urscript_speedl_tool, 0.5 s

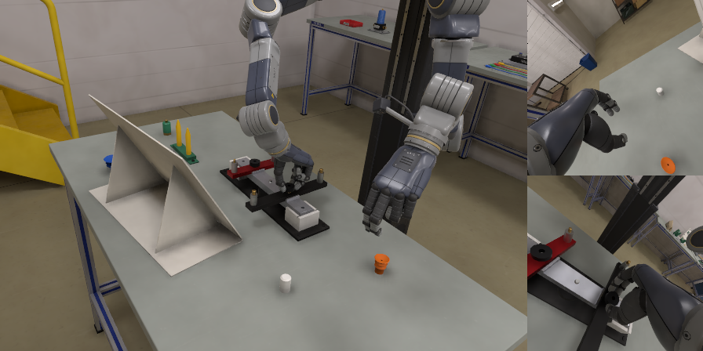R 90 552 920, 0 100 0, 81 0 58, 21, tips 14 27 124, 24 63 125, 6 64 125, -10 40 62, -21 40 56. L 233 440 626, 0 100 0, 68 0 74, 44, tips 15 -17 124, 23 -76 126, 6 -76 125, -10 -40 66, -21 -39 59. Base. Camera 635, 2 50 87, 100 -5 0

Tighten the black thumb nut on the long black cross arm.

speedl(in_tool([-0.001, -0.002, 0.001, 0.00, 0.00, 2.10]), a=5) # right
rq_move(239) # right
set_thumb([0.000, 0.000, 0.000]) # right
set_index([0.000, 0.000, 0.000]) # right
set_middle([0.000, 0.000, 0.000]) # right
set_ring([0.000, 0.001, -0.006]) # right
set_little([-0.001, 0.000, -0.005]) # right
speedl(in_tool([0.001, 0.000, 0.000, 0.00, 0.00, 0.00]), a=5) # left
rq_move(137) # left
set_thumb([0.000, 0.000, 0.000]) # left
set_index([0.000, 0.000, 0.000]) # left
set_middle([0.000, 0.000, 0.000]) # left
set_ring([0.000, 0.000, 0.000]) # left
set_little([0.000, 0.000, 0.000]) # left
set_base([0.000, 0.000, 0.000])
